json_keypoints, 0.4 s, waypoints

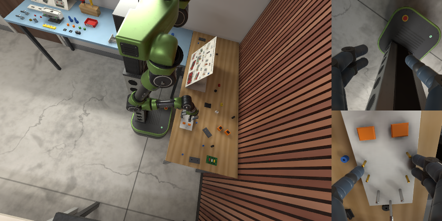R 330 -187 51, 1 0 -100, -100 5 -1, 76, tips 0 -46 146, 12 48 147, -12 48 147. L 105 184 39, -10 10 -99, 43 -89 -13, 60, tips 0 39 146, 12 -38 147, -12 -38 147. Base. Camera 118 -628 1069, 2 41 -91, 98 19 11
{"right": {"points": [329.4, -187.1, 170.7, 378.4, -189.8, 51.1, 282.1, -184.9, 50.4], "thumb": [0.0, -45.7, 145.5], "index": [11.5, 47.9, 147.0], "middle": [-11.5, 47.9, 147.0]}, "left": {"points": [116.6, 171.9, 157.7, 122.2, 148.4, 33.6, 88.1, 219.7, 44.2], "thumb": [0.0, 39.2, 145.6], "index": [11.5, -37.6, 146.7], "middle": [-11.5, -37.6, 146.7]}, "base": [0.0, 0.0, 0.000]}

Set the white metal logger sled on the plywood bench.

{"right": {"points": [329.4, -189.1, 172.1, 371.6, -191.3, 52.6, 289.8, -187.1, 51.7], "thumb": [0.0, -21.5, 142.4], "index": [11.5, 26.5, 145.2], "middle": [-11.5, 26.5, 145.2]}, "left": {"points": [117.1, 169.5, 158.0, 122.7, 146.2, 33.7, 88.3, 218.2, 44.8], "thumb": [0.0, 39.4, 145.6], "index": [11.5, -38.8, 146.7], "middle": [-11.5, -38.8, 146.7]}, "base": [-0.9, 5.1, -0.022]}
